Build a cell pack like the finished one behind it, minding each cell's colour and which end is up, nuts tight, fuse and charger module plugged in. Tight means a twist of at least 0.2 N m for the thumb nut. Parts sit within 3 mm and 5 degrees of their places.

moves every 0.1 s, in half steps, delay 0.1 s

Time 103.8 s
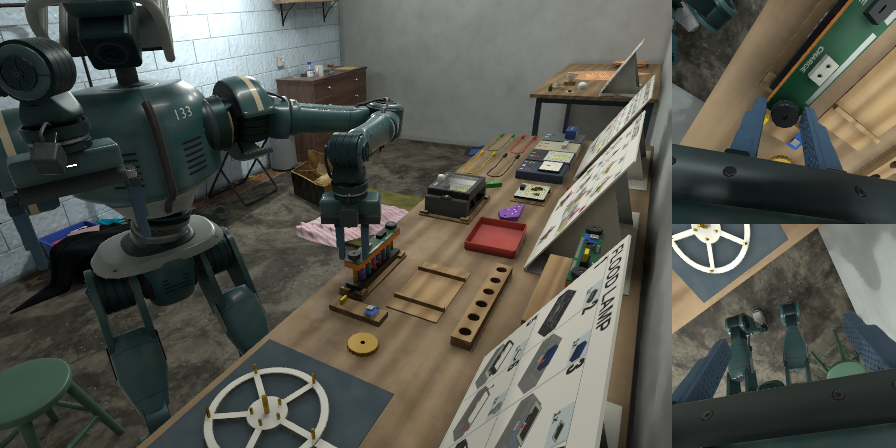C526 R420567374500600501419500441110e345503372 L503614440501600500600499496034e526563511

L500498500500376500500e500498500
L500498500500378500500
L500500500500378500500
L500502500500378500500
L500500500500376500500
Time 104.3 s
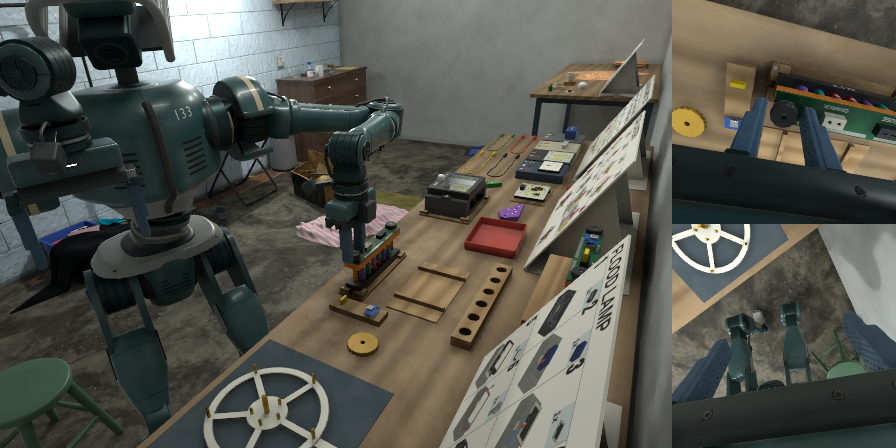C526 R420567374500600501419500441110e345504372 L503614441500600500547499588034e526563511

L500498500500378500500
L500500500500378500500e500498497
L499500498500378500500e502496499
L499500498500384500466
L500500500500426500500
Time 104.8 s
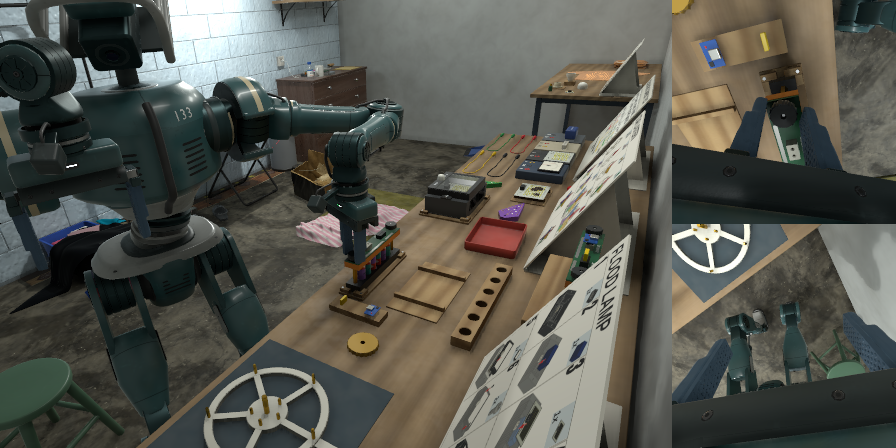C526 R420567374500600501419500441110e345504372 L503614440500600500440500580034e526563511

L500500500500472500500
hold
L500500500500508500500
L500500500500550500500
L500500500500596500500
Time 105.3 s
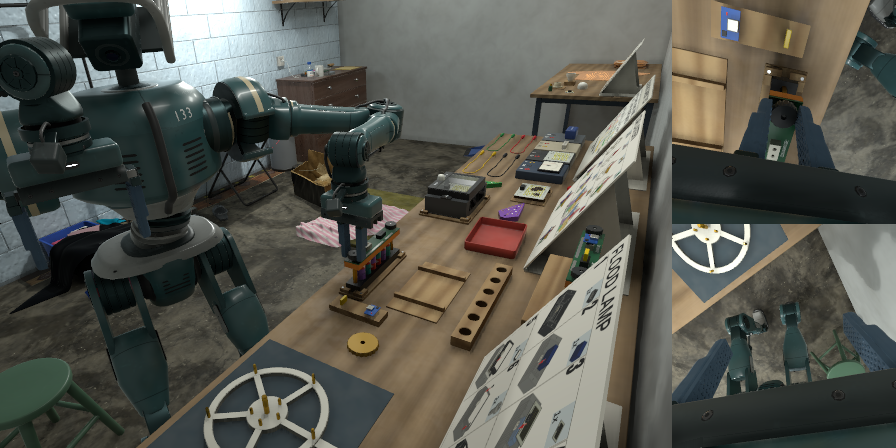C526 R420567374500600501419500441110e345504372 L502614440500600500419500558024e526564511

L500500500500618500500
L500500500500622500500
L500500500500624500500
L500500500500624500500e501492502
L500500500500622500500
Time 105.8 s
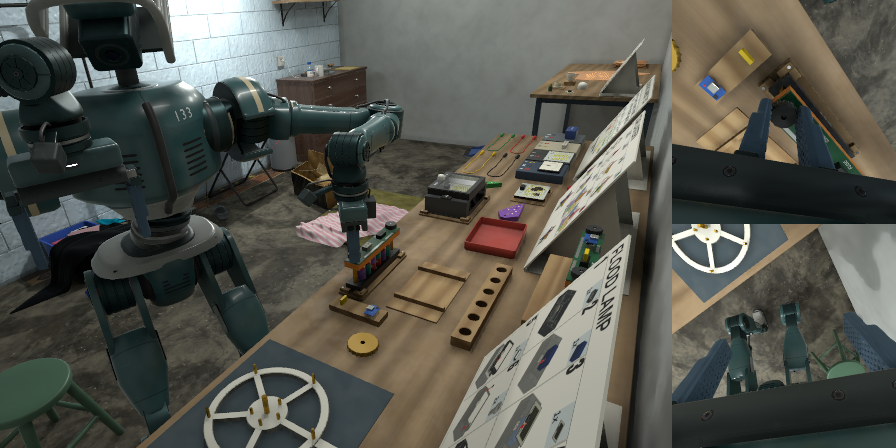C526 R420567374500600501419500441110e345504372 L503614440500600501506499600024e526564511

L500500500498622501500
L500500500498624501500
L500500500500624500500
L499500498500622500500
L499500498500622500500
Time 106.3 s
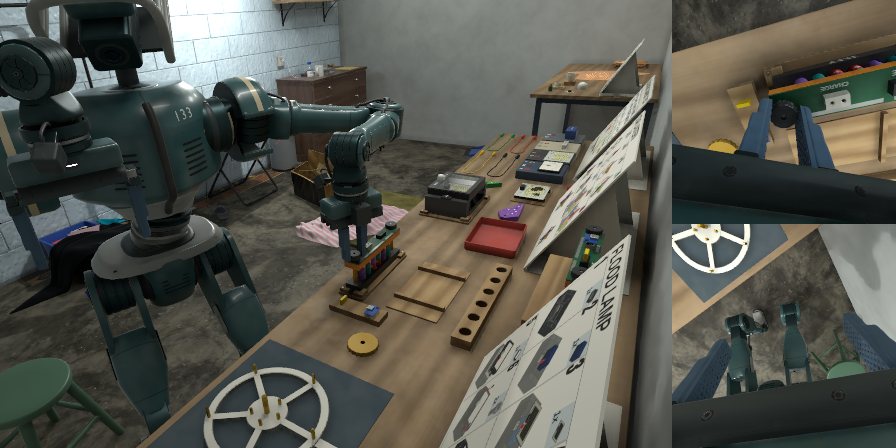C526 R420567374500600501419500441110e345504372 L503614440501600500593499538024e526563511

L499500498500624500500e501492502
L499500498500624500500
L499500498500624500500
L499500498501624502500
L497500500501622502500
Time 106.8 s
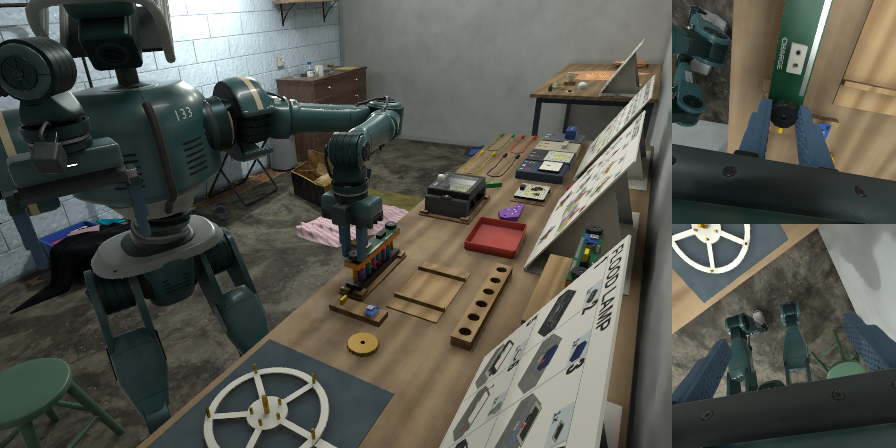C526 R420567374500600501419500441110e345504372 L504614440501600500574499433024e526562511

L497500500500622500500
L497500500500624500500
L497500500501624502500e502492499
L497500500501622502500
L497500500501622502500
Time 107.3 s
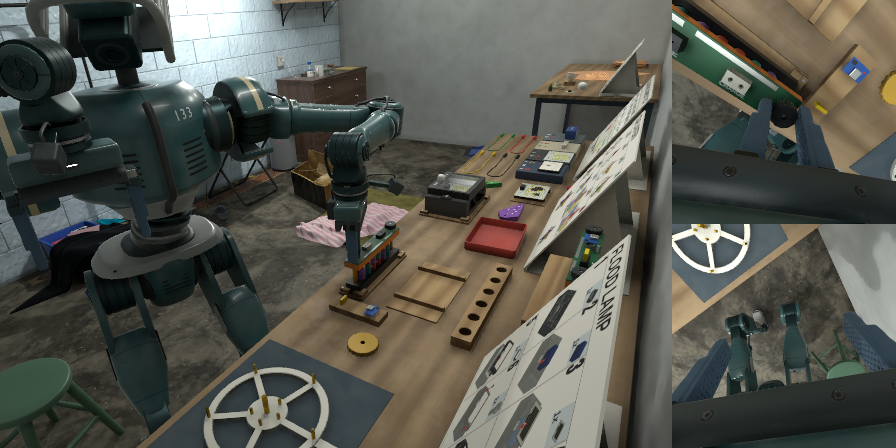C526 R420567374500600501419500441110e345504372 L503614439500600499471499404024e526562511

L498500501501622502500
L498500501501624502500
L498500501500624500500
L498500501500614500500
L498500501500572500500
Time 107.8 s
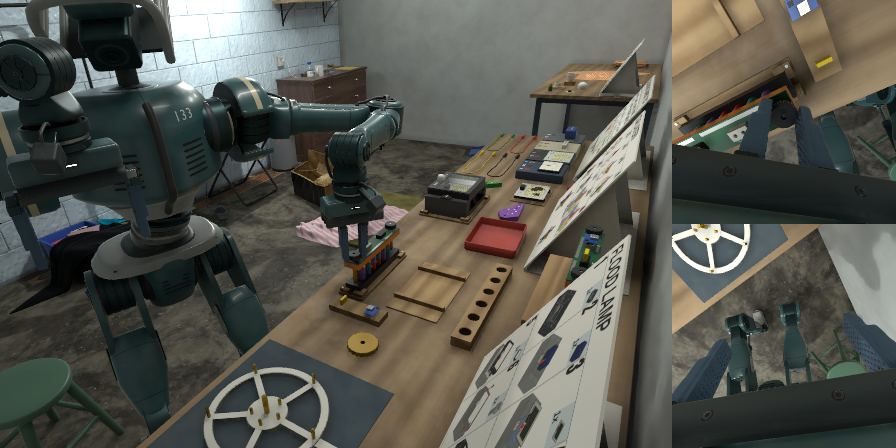C526 R420567374500600501419500441110e345504372 L503614440500600500401500484024e526562511

L500500500501528502500
hold
hold
L498500501500500500515
L498500501500500500510
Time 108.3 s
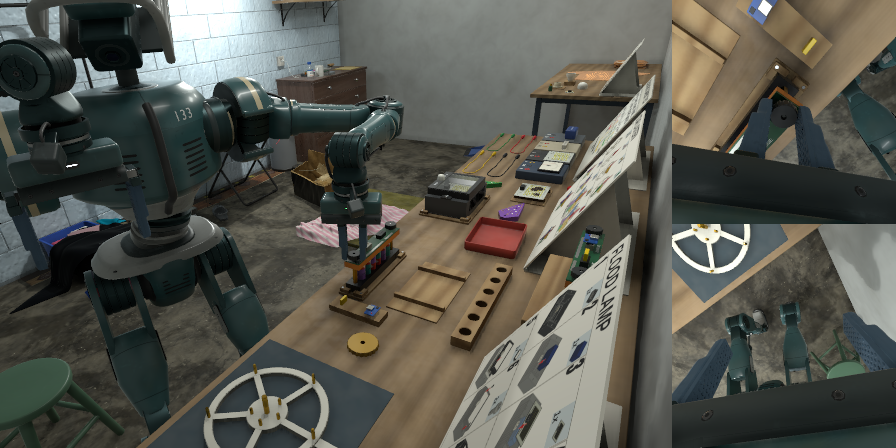C526 R420567374500600501419500441110e345504372 L503614440499600500401499517024e526562511

hold
hold
L500500500500492500500
L500500500500450500500e500494500
L500500500500404500500e500494500
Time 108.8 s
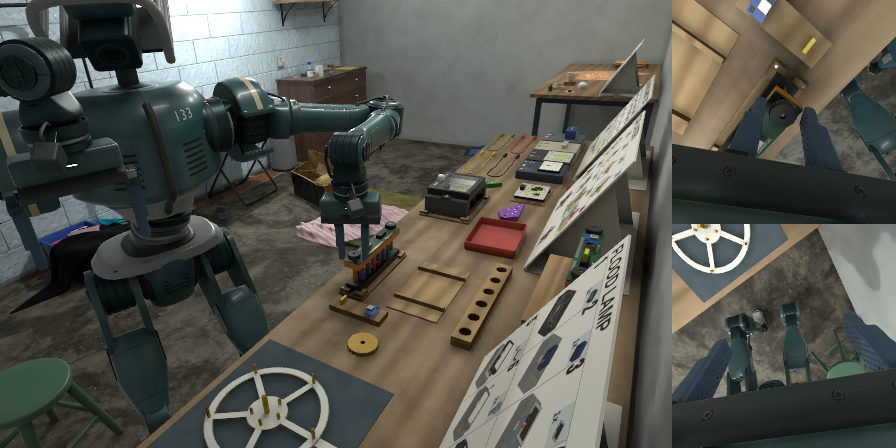C526 R420567374500600501419500441110e345504372 L502614440499600500401499515034e526562511

L502500499500382500500e500498500
L501500502500378500500e500502500
L500498500500378500500e500502500
L500498500500376500500e500502500
L500500500500376500500
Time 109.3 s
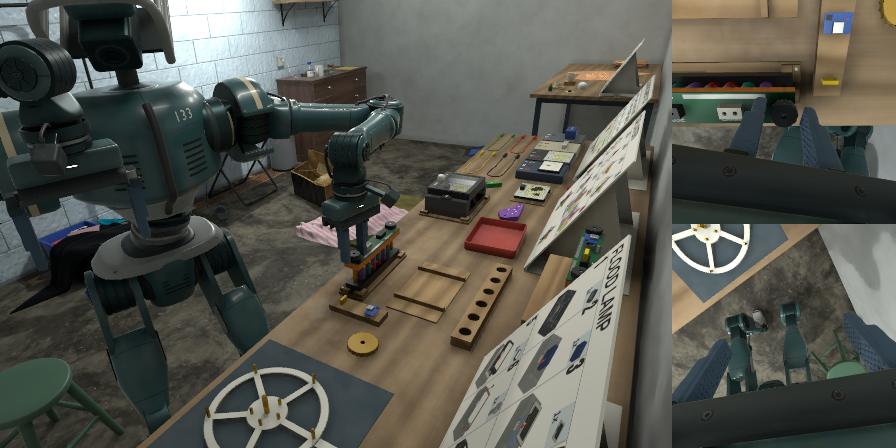C526 R420567374500600501419500441110e345504372 L503614440500600500434500425034e526561511

L500502500500378500500
L500500500500378500500
L500500500500378500500
L500500500500378500500
L500500500500376500500e500496500
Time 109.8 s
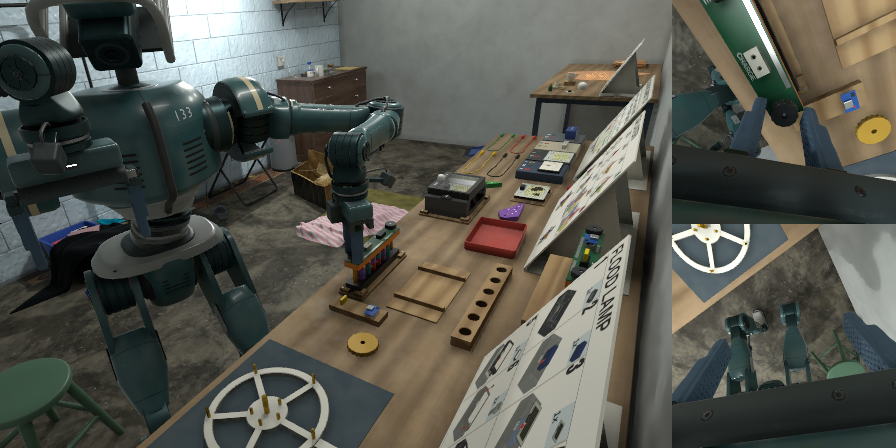C526 R420567374500600501419500441110e345504372 L503614440500600500540500408034e526562511

L500500500500376500500
L500500500500378500500
L500500500500378500500
L500500500500378500500
L500500500500378500500
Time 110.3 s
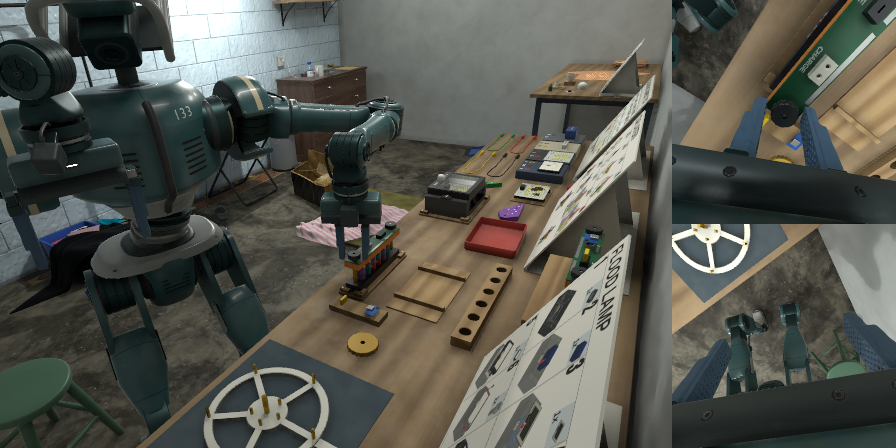C526 R420567374500600501419500441110e345503372 L503614440500600500600500496034e526563511

L500500500500378500500
L500500500500378500500e500496497
L500500500502378499500
L500498500502376499500
L500500500500378500500
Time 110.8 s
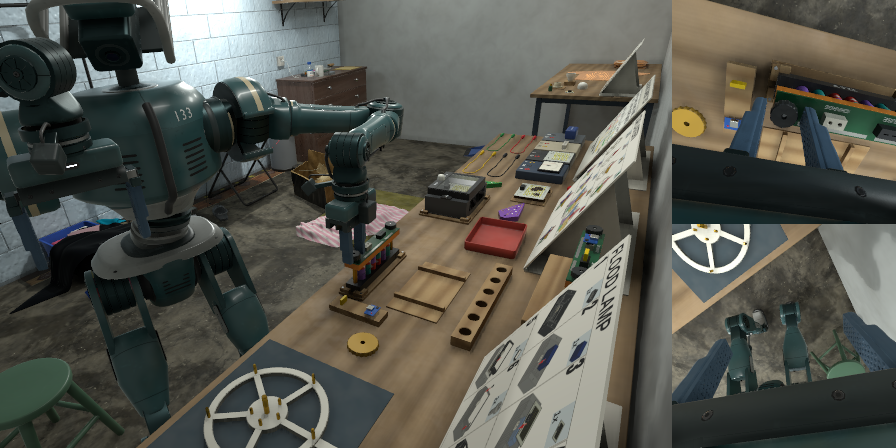C526 R420567374500600501419500441110e345504372 L503614440500600501547499589034e526563511

L500502500500378500500
L500500500500378500500
L499500498500376500500e500498500
L500500500500384500466e500496500
L500500500500428500500
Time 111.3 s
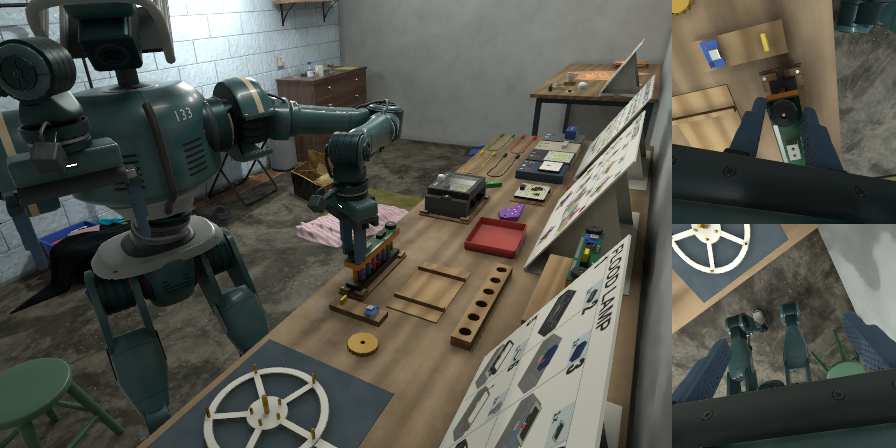C526 R420567374500600501419500441110e345504372 L503614440500600501440499580034e526564511

L500500500500472500500
hold
L500500500500508500500
L500500500500552500500
L500498500500596500500
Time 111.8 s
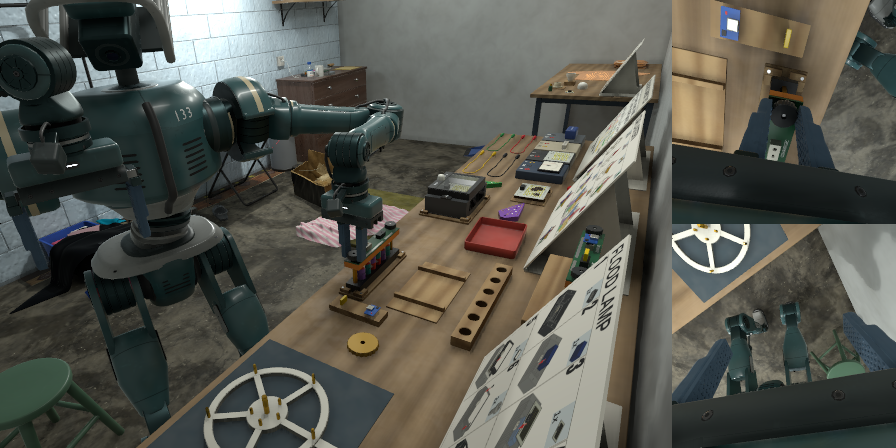C526 R420567374500600501419500441110e345504372 L503614440499600500419499558024e526564511

L500498500500618500500
L500498500500622500500
L500500500500622500500
L500500500500624500500e501492502
L500500500498624501500
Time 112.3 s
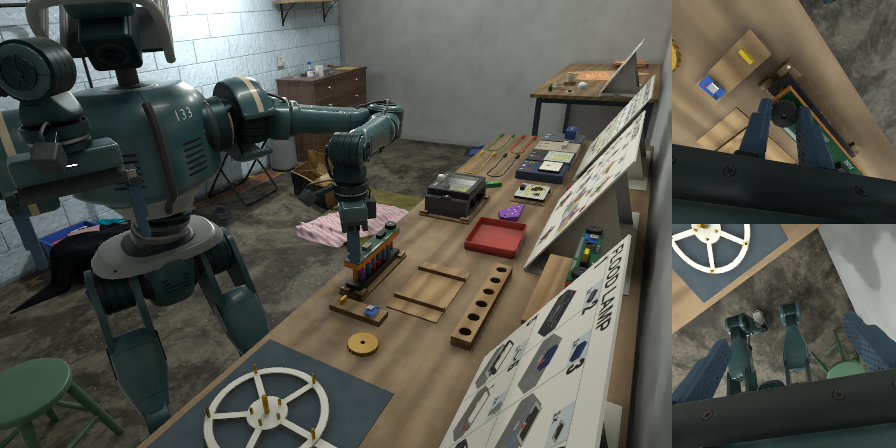C526 R420567374500600501419500441110e345504372 L503614440500600501505499600024e526564511

L500498500498622501500
L500498500498622501500
L500498500500622500500
L499500498500622500500
L499498498500624500500
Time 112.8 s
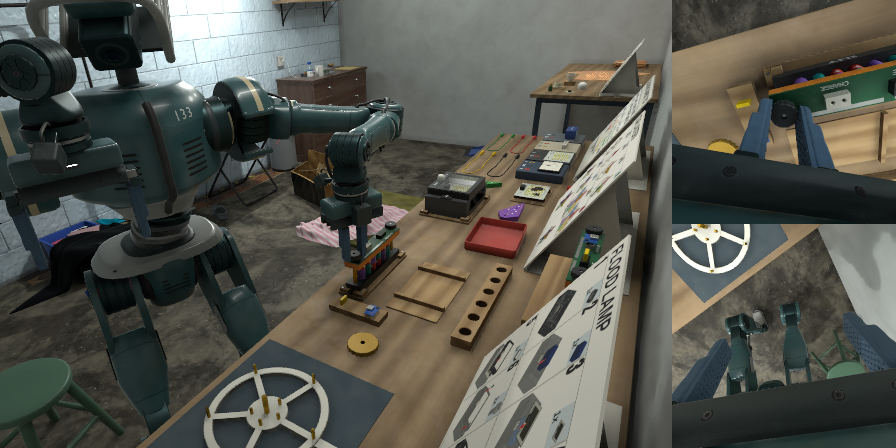C526 R420567374500600501419500441110e345504372 L504614440501600501592499538024e526563511

L499498498498624501500e500492500
L499498498498624501500e500490500
L498498501500622500500
L498498501500622500500
L500498500501624502500
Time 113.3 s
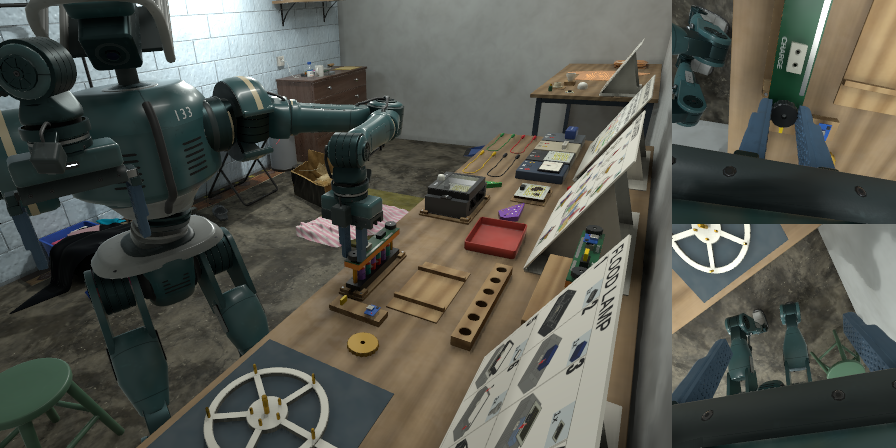C526 R420567374500600501419500441110e345504372 L504614440501600499574499433024e526562511

L500498500501624502500
L500498500501622502500
L498498501500622500500
L498498501500624500500e500492497
L500498500500622500500e500492497
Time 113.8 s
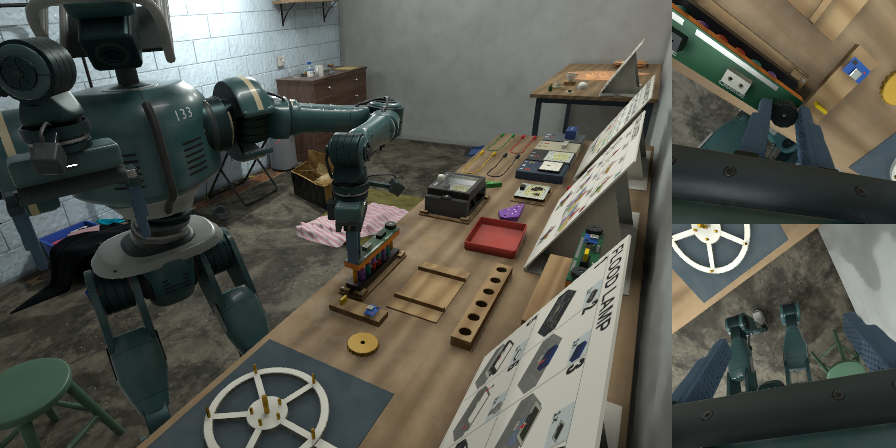C526 R420567374500600501419500441110e345504372 L503614439500600499472499404024e526562512

L500498500503622500500e502496496
L500498500502622499500e502498499
L500498500500624500500e500498500
L500498500500616500500e500498500
L500500500500574500500
